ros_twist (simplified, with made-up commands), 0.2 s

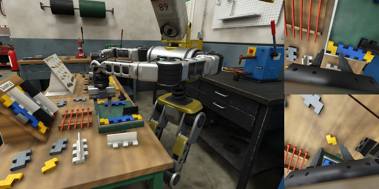R 331 -340 96, 0 0 -100, -95 -31 0, 51. L 464 -54 92, 0 0 -100, -92 39 0, 46. Base. Camera 773 540 412, -64 -69 -34, -74 67 2

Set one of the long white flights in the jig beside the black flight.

right_twist: {linear: {x: 0.000, y: 0.000, z: 0.000}, angular: {x: 0.00, y: 0.00, z: 0.00}}
right_gripper: {position: 0.051}
left_twist: {linear: {x: 0.006, y: 0.062, z: 0.046}, angular: {x: 0.00, y: -0.01, z: 0.59}}
left_gripper: {position: 0.046}
cmd_vel: {linear: {x: 0.000, y: 0.000}, angular: {z: 0.00}}
